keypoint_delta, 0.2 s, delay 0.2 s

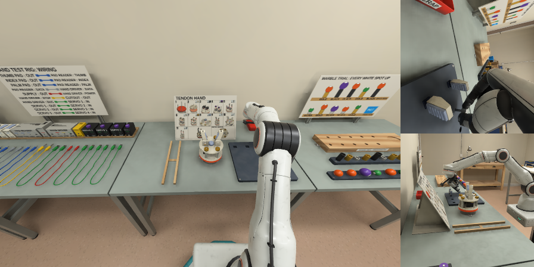R 456 587 570, 18 76 -62, 96 0 28, 0, tips 22 50 176, 23 80 178, 9 62 104, -14 57 92, -30 56 83. Base. Camera 620, 0 62 78, 100 0 0

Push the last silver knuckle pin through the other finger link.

R499496500t501509497i501492498m500500493r500501493l501501494 B500500500
